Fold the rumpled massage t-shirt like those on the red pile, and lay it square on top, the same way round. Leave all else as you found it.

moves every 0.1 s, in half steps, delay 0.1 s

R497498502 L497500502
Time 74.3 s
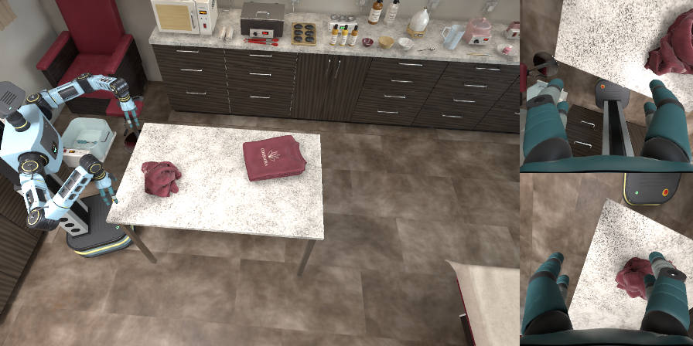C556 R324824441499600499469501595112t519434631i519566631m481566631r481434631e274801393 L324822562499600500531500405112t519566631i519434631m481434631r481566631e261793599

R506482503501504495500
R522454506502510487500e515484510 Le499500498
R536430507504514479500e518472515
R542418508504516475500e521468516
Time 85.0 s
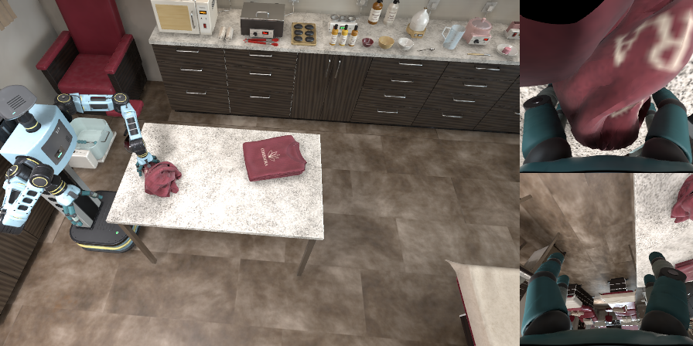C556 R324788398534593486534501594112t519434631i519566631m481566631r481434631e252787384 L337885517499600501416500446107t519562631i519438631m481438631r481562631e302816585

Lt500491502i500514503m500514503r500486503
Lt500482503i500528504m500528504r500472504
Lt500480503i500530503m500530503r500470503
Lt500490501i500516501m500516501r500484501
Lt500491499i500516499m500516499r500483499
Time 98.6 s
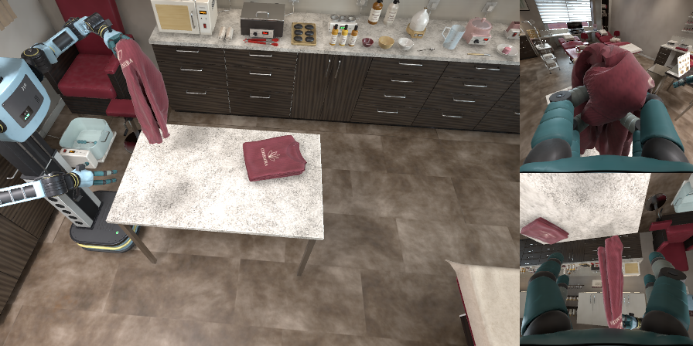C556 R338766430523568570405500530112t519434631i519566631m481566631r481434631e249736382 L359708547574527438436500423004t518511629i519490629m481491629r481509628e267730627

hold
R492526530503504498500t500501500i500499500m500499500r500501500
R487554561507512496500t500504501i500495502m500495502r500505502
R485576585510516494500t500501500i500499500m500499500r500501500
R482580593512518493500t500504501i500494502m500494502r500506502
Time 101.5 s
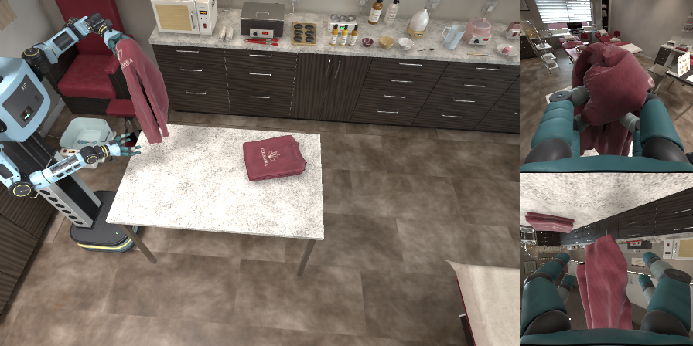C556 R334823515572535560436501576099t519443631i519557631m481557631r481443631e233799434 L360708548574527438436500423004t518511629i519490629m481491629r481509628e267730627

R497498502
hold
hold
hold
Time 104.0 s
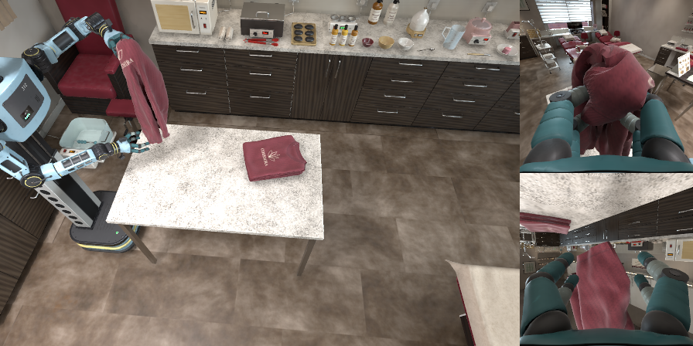C556 R343829525572535560436501576085t519449632i519550632m481550632r481450632e240800448 L360708548574527439436500423004t518511629i519490629m481491629r481509628e267730627

R528514528t500499500i500502500m500502500r500498500e533488541
Re518492522
R502502503
Rt500505499i500496499m500496499r500504499
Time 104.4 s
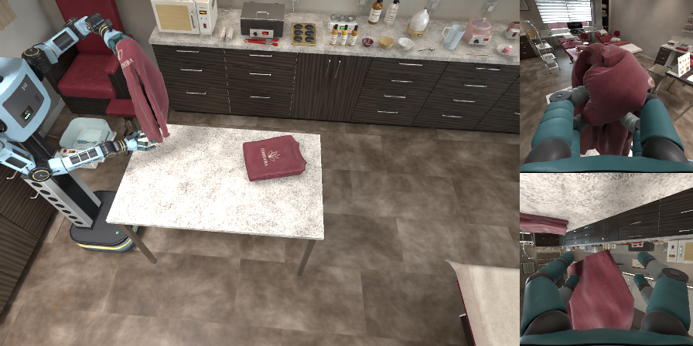C556 R349832531572535560436501576086t519449631i519550632m481550632r481450632e246798455 L360708548574527439436500423004t518511629i519490629m481491629r481509628e267730627

Rt500502500i500500499m500500499r500500499
Rt500507500i500490500m500490500r500510500
Ri500496500m500496500r500504500
Ri500495500m500495500r500505500
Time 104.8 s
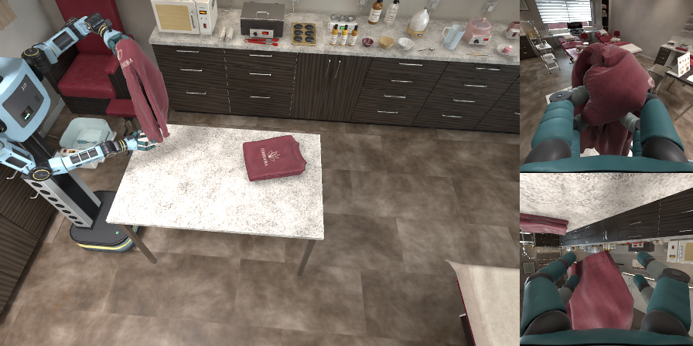C556 R349832531572535560436501577077t519453631i519547631m481547631r481454631e246798455 L359708548574527438436500423004t518511629i519490629m481491629r481509628e267730627

Rt500504500i500496500m500496500r500504500
Rt500507500i500489500m500489500r500511500
Rt500516498i500475497m500475497r500525497
Rt500504500i500494500m500494500r500506500
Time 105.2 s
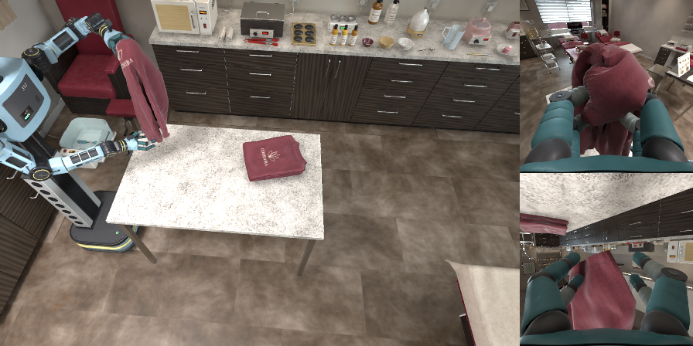C556 R349832531572535560436501577063t519460631i519539631m481539631r481461631e246798455 L360708548574527438436500423004t518511629i519490629m481491629r481509628e267730627

Rt500497500i500505500m500505500r500495500
hold
Ri500509500m500509500r500491500
hold
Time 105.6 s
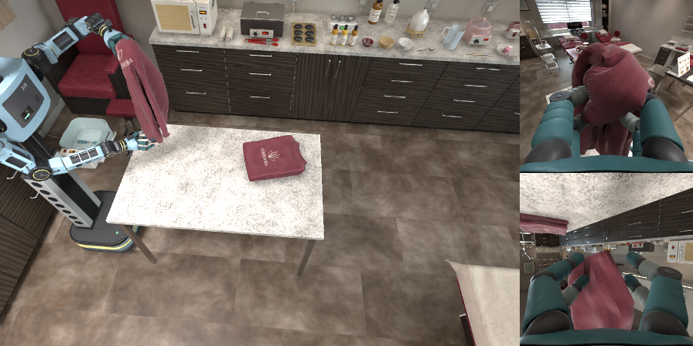C556 R349832531572535560436501577061t519461631i519538631m481538631r481462631e246798455 L360708548574527438436500423004t518511629i519490629m481491629r481509628e267730627

hold
Rt500506500i500495500m500495500r500505500
Rt500507500i500493500m500493500r500506500
Ri500490499m500490499r500510499
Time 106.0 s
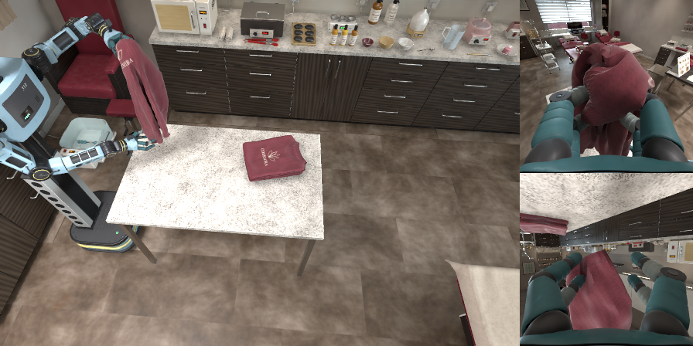C556 R349832531572535560436501577063t519461631i519540631m481540631r481460631e246798455 L360708548574527438436500423004t518511629i519490629m481491629r481509628e267730627

Rt500504500i500496500m500496500r500504500
Rt500504500i500495500m500495500r500505500
Rt500507499i500490499m500490499r500510499
Rt500515497i500478495m500478495r500522495
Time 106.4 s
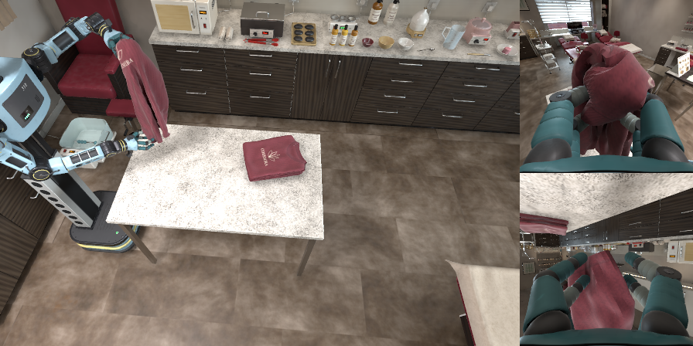C556 R349832531572535560436501577047t519468631i519532631m481532631r481468631e246798455 L360708548574527438436500423004t518511629i519490629m481491629r481509628e267730627

Rt500504500i500495500m500495500r500505500
Rt500503501i500498501m500498501r500502501
Rt500502502i500500503m500500503r500500503
Ri500498501m500498501
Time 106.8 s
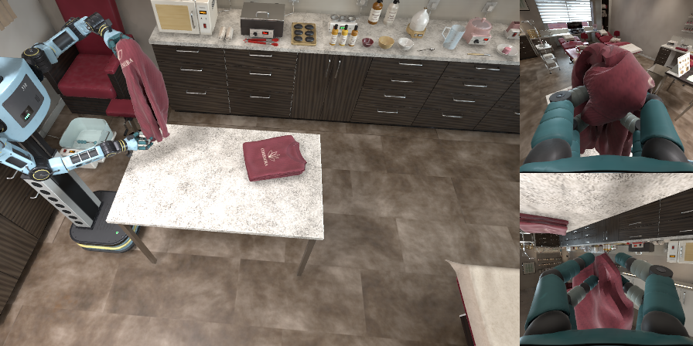C556 R349832531572535560436501577029t519476630i519521630m481521630r481479630e246798455 L360708548574527438436500423004t518511629i519490629m481491629r481509628e267730627

Rt500505500i500496500m500496500
Rt500506500i500495500m500495500r500505500
Rt500506500i500495500m500495500r500506500
Rt500505500r500506500
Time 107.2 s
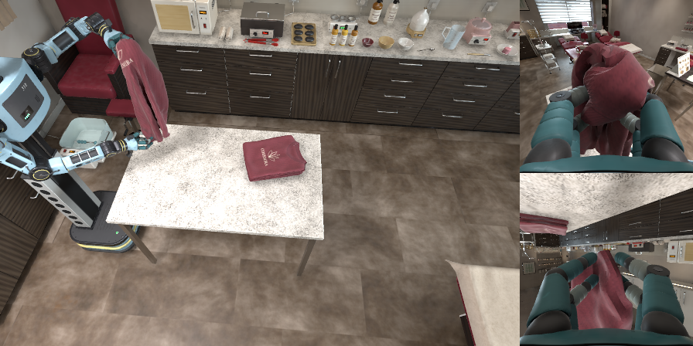C556 R349832531572535560436501577021t519481631i519518631m481518631r481481631e246798455 L360708548574527438436500423004t518511629i519490629m481491629r481509628e267730627

Rt500506500i500495500m500495500r500506500
Rt500506500i500495500m500495500r500506500
Rt500506500i500495500m500495500r500506500
Rt500506500i500495500m500495500r500506500
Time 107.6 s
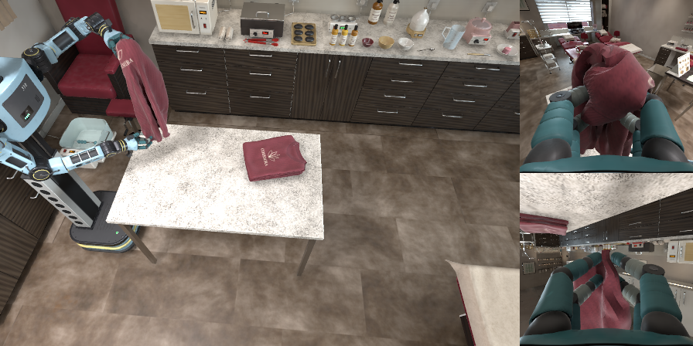C556 R349832531572535560436501577007t519489631i519512631m481512631r481489631e246798455 L360708548574527438436500423004t518511629i519490629m481491629r481509628e267730627

Rt500506500i500495500m500495500r500506500
Rt500506500i500495500m500495500r500506500
Rt500506500i500494500m500495500r500507500
Rt500506499i500493499m500494499r500507499
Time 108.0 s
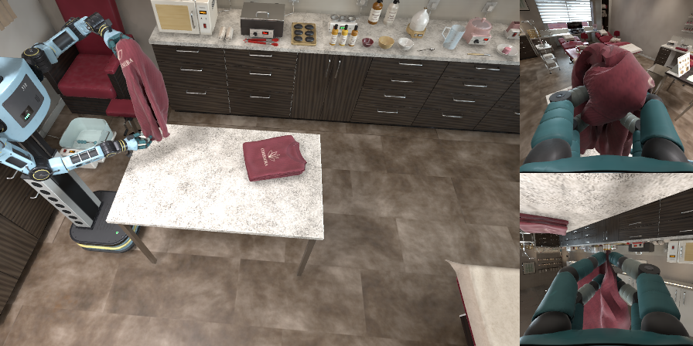C556 R349832531572535560436501577001t519493632i519510632m481509632r481493632e246798455 L360708548574527438436500423004t518511629i519490629m481491629r481509628e267730627

Rt500503498i500497498m500492499
Rt500509496i500489495m500490496r500512495
Rt500517491i500476488m500477488r500524487
Rt500524486i500466479m500467478r500534476
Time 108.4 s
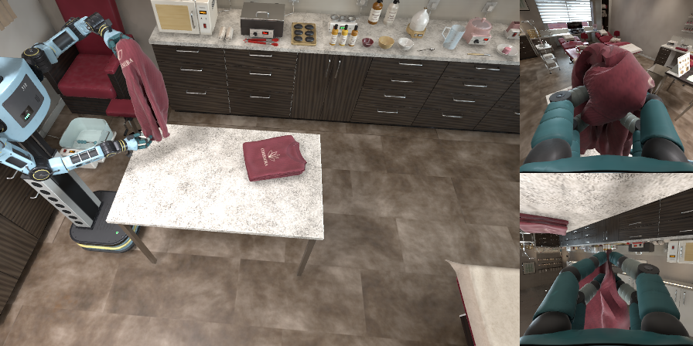C556 R349832531572535560436501577000t519495632i519511632m481509633r481493634e246798455 L360708548574527438436500423004t518511629i519490629m481491629r481509628e267730627

Rt500526484i500463476m500464475r500537473
hold
R498498497
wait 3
R495476471507502505500 L496504498499500498500
R494454446516502512500 L495512496
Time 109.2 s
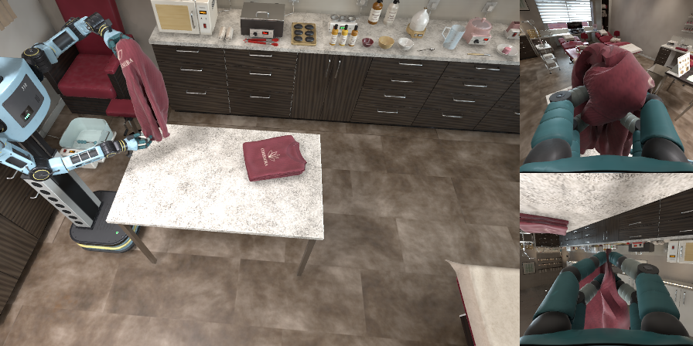C556 R349832530572535560436500577000t519495632i519510632m481509633r481494633e246798455 L360708548574527438436500423004t518511629i519490629m481491629r481509628e267730627

R490434427521502516500e483508436 L495518496499502498500
R489428421522502517500 L494520494499504498500
R488424419523500516500 L496520498
R490424418523500516500 L497520499499502498500
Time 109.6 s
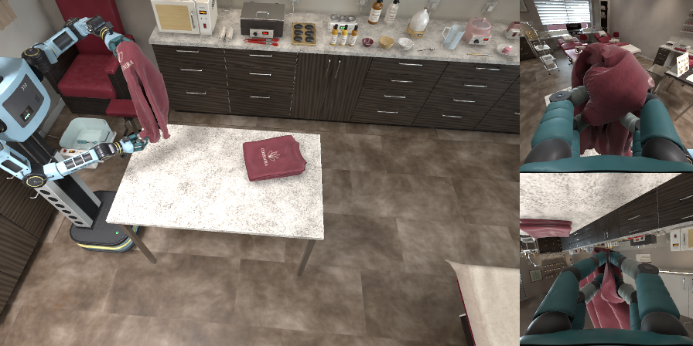C556 R348822519570535563438487577000t519495632i519510632m481509633r481494633e243799447 L359711548573526437435500424004t518511629i519490629m481491629r481509628e266730628

R490422418523500516500 L498520501497502499500
R491422417523502516500 L497520499
R493422416524502518500 L495520499499504498500
R493422416524502518500e500488440 L495520499499504498500
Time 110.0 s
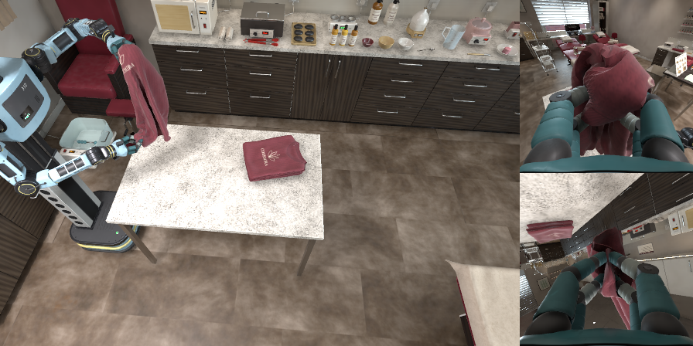C556 R347810506567534566441471575000t519495632i519510632m481509633r481494633e240799437 L359715548573525436434499425004t518511629i519490629m481491629r481509628e264731628

R493422416524500518500e503486441 L495520499
R491422417523500516500 L496520498499502498500
R490422418523500516500 L498520497499502498500
R489422421523502516500 L498520497499504498500
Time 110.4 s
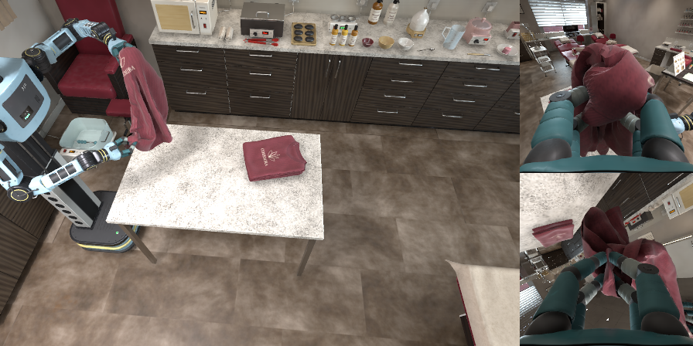C556 R345796491564531571446453570000t519495632i519510632m481509633r481494633e239796425 L359719548572524435433500426004t518511629i519490629m481491629r481509628e262732629

R489422421523502516500 L496518498
R488424424524502518500 L496520498499504498500
R487424422524500518500 L496520498
R484422421524500518500 L496520498497502499500
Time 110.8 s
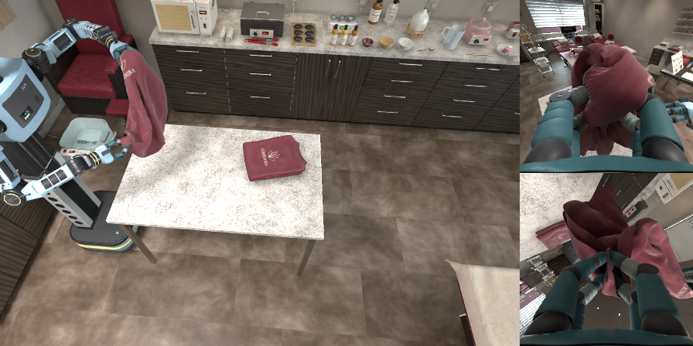C556 R344783478561528574452439563000t519495632i519510632m481509633r481494633e239794419 L359723548571523433431500427004t518511629i519490629m481491629r481509628e261733630

R485420423523500516500 L495522496497502499500
R486416427522502517500 L492524491498504497500
R490410439522502517500 L492530482498506497500
R493404453523502516500m500465476 L491538473496508498500
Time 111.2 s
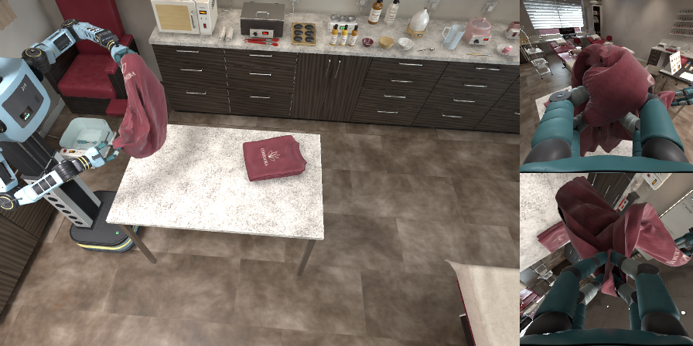C556 R341771467560525576459428556000t519496632i519510632m481508633r481494633e239791414 L359726547570521432430500428004t518511629i519490629m481491629r481509628e260733630

R497398467524502518500 L490544467496508498500
R498394476524500518500 L489548460496508498500
R495390480523500516500i500462475 L484548456496508498500
R492390482523500516500t500523486e549470485 L482550453496510498500
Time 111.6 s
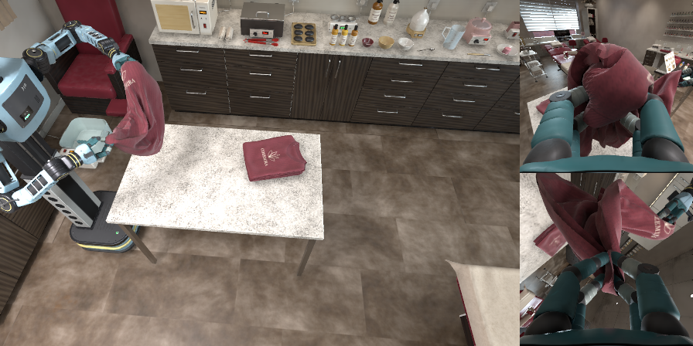C556 R341752461558521579469416545000t518498631i519511633m481508633r481494633e247786408 L357735540567519428427499432004t518511629i519490629m481491629r481509628e261735629

R491390480523502516500e549470488 L481548451498510497500
R491390480523502516500e550466487 L481548451498510497500
R492392479523502516500e549460485 L484550452496510498500
R493394481523502516500e549458485 L486550452496510498500
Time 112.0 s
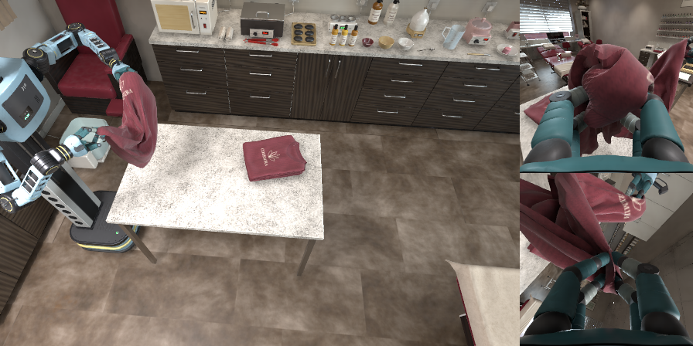C556 R340734458557516581478408534000t518498631i519512633m481509633r481494633e255780405 L354743532563516424423500436004t518511629i519490629m481491629r481509629e264738628

R493394481523502516500e548454486 L488550451496510498500
R492394479522502517500e548452486 L485548451496510498500
R491394477523502516500 L484548452496508498500
R490396478523502516500 L482548453496508498500
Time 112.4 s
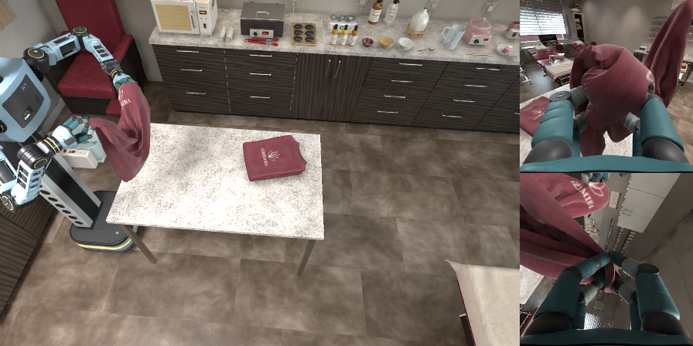C556 R340716455556512582488403522000t518498631i519511633m481509633r481494633e263772403 L353752525559514420420499441004t518511629i519490629m481491629r481509629e268743626

R490394478523502516500 L484546452496508498500
R490392478523502516500 L483548450498510497500
R489392477523502516500 L483548450496510498500
R489392477523502516500 L481552451497510499500
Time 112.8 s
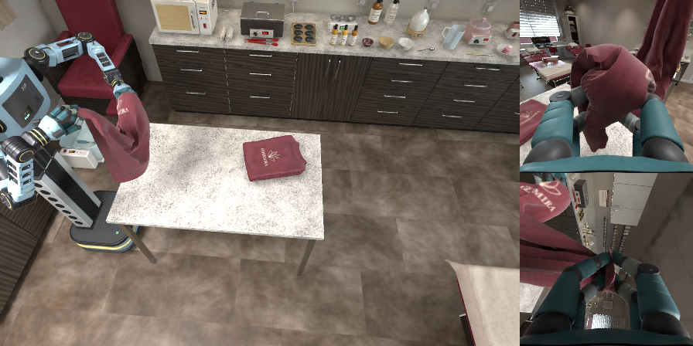C556 R338699451556507583499400509000t518499631i519512633m481509633r481494633e269762400 L351760516555512417417500445004t518511629i519490629m481491629r481509629e272748622

R490392478523502516500e537430497 L482550453496508498500
R490394483522502515500e536434502 L481548455498508497500
R492424491516502512500 L485534470499506498500
R495458496 Le510508490
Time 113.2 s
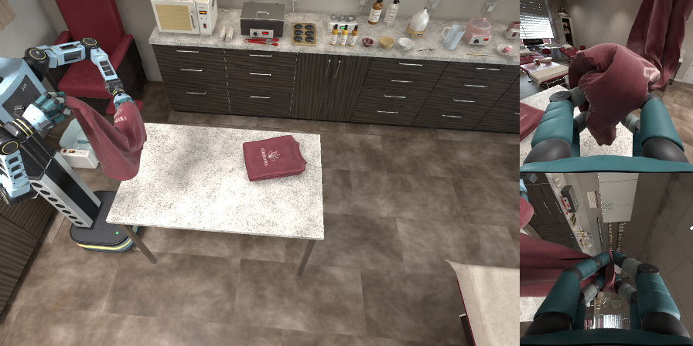C556 R337682448556502583508400497000t518499631i519512633m481509633r481494633e274751400 L348768509551509415414500449004t518511629i519491629m481491629r481509629e276753618

hold
R496496500
hold
hold
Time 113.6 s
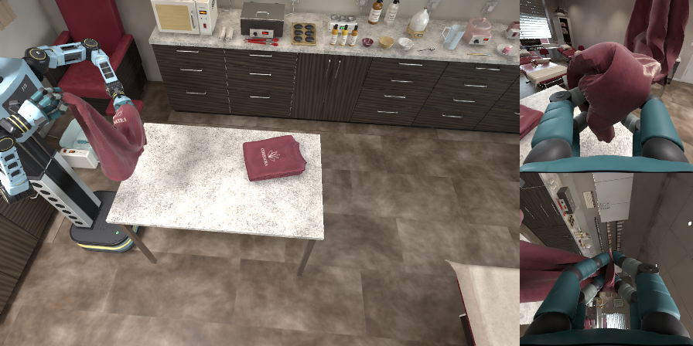C556 R337680447556502583509401496000t518499631i519512633m481509633r481494633e275750400 L348769509551510414414500449004t518511629i519491629m481491629r481509629e276753618

hold
hold
hold
R496498505 L495498499
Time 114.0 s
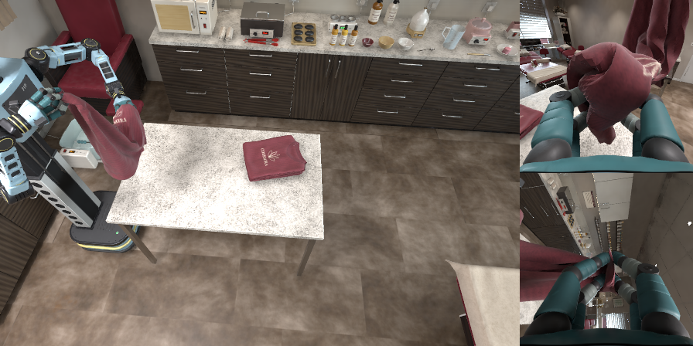C556 R337680447556502582509401496000t518499631i519512633m481509633r481494633e275750400 L348769509551510414414500449004t518511629i519491629m481491629r481509629e276753618

hold
hold
hold
hold
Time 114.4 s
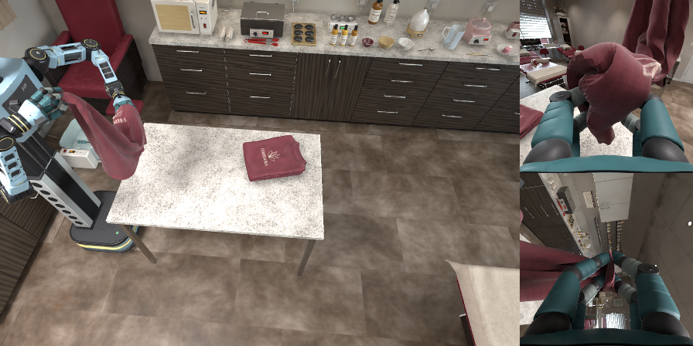C556 R337680448556502582509401496000t518499631i519512633m481509633r481494633e275750400 L348769509551510414414500449004t518511629i519491629m481491629r481509629e276754618

hold
hold
hold
hold
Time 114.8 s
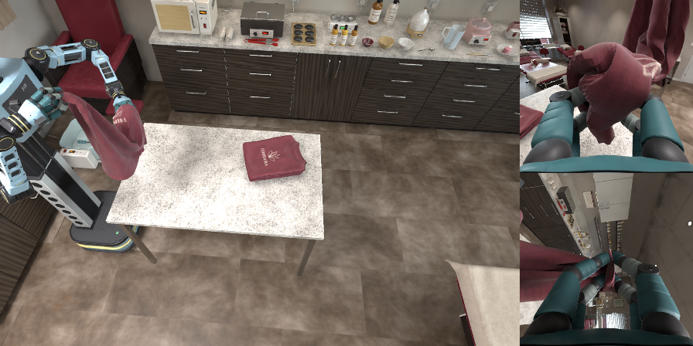C556 R337680448556502583509401496000t518499631i519512633m481509633r481494633e275750400 L348769509551510414414500449004t518511629i519491629m481491629r481509629e276754618

hold
hold
hold
hold
hold
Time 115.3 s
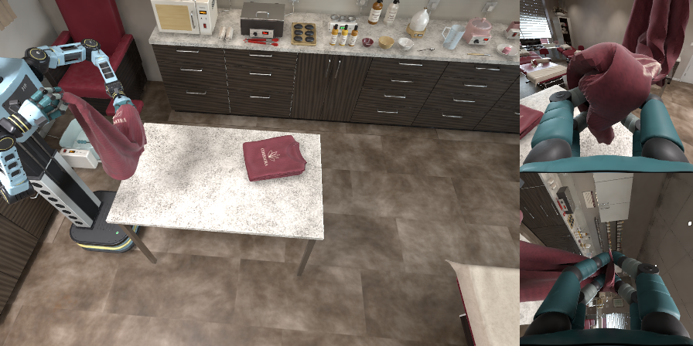C556 R337680448556502583509401496000t518499631i519512633m481509633r481494633e275750400 L348769509551510414414500449004t518511629i519491629m481491629r481509629e276754618

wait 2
L496500498503500501500
L496502498504500502500t500486494i500521488m500521488r500478488
L498504497504500502500t500503500i500501498m500501498r500499498
L498504497506500503500t500507502i500492502m500492502r500508502
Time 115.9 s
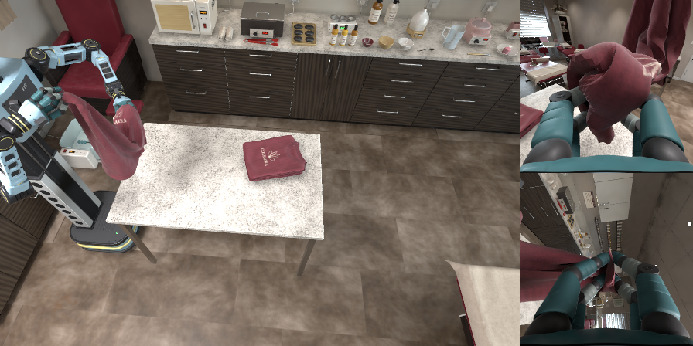C556 R337680448556502583509401496000t518499631i519512633m481509633r481494633e275750400 L348769508550512414414500449005t518512629i519490629m481491629r481509629e276754618

L497504495506500503500t500522502i500476502m500476502r500524502
L495504496506500503500t500512502i500485503m500484503r500516503
L494502501506500503500t500517500i500478501m500480501r500520501
L489500509506502503500t500520500i500472499m500478500r500522500
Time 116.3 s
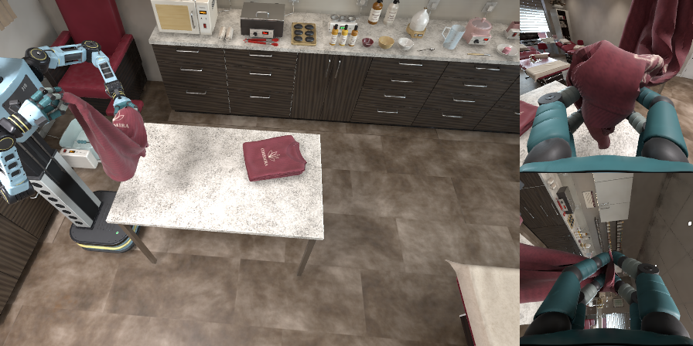C556 R337680448556502583509401496000t518499631i519512633m481509633r481494633e275750400 L348770508550516415414500449040t518528631i519473631m481473631r481527631e276755617

Re499500503 L484496523506504503500t500529500i500463498m500469500r500531500e497462518
L482494541506504503500t500529500i500462496m500470500r500530500e477474525
L477492555505508504500i500478499r500521500e454498529
L470490564504510502500t500512499i500491500m500486499r500514499
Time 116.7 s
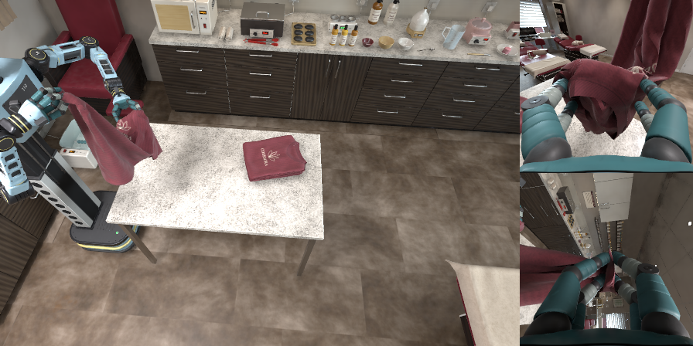C556 R337680448556502583509401496000t518499631i519512633m481509633r481494633e275750399 L346770512549520415413500450105t518558632i519437630m481444632r481556632e274751620

L466488568504512502500i500500501
L466488573505512501500i500502501
L468488572505512501500
L471490570503514501500
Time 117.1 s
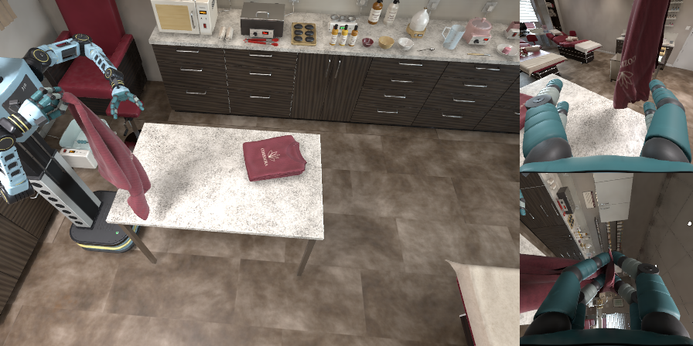C556 R337680448556502583509401496000t518499631i519512633m481508633r481494633e275750399 L340769525542524413410500456112t518566631i519433631m481434631r481566631e262750627

L476490567497516499500
L480488565489520497500e463512508
L483486563481524495500e465550495
L487488565478524494500e468580481
